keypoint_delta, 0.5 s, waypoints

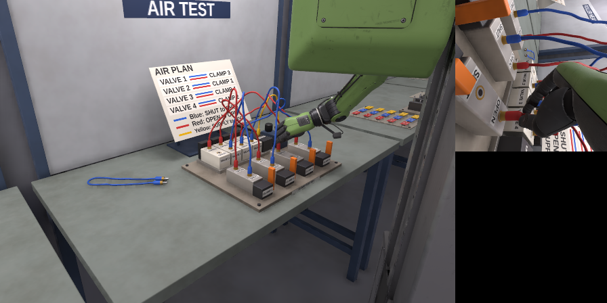R 194 406 1065, -48 68 56, -84 -16 -53, 0, tips 20 42 124, 21 59 125, 6 33 90, -11 41 109. Base. Camera 1361, 0 39 92, 100 0 0

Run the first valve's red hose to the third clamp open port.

R500505499505502502497501498t508526487i499488496m500500501r500499500
